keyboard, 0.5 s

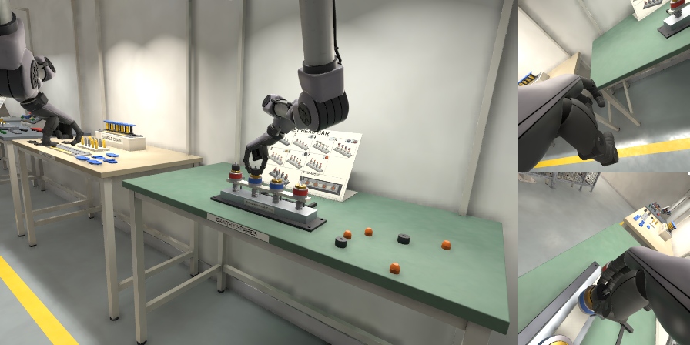R 2 237 1041, 0 100 -1, -90 1 43, 23, tips 15 29 124, 22 67 126, 5 67 125, -11 40 59, -27 38 54. L -600 169 934, 0 100 0, -35 0 -94, 26, tips 16 -18 109, 23 -75 110, 5 -43 74, -11 -40 66, -27 -38 59. Base. Camera 1235, 1 23 97, 100 -5 0

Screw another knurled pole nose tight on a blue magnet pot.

R> a2 s2 e47 x15 middle 0 -1 -1 ring 0 2 -3 little 0 1 -2
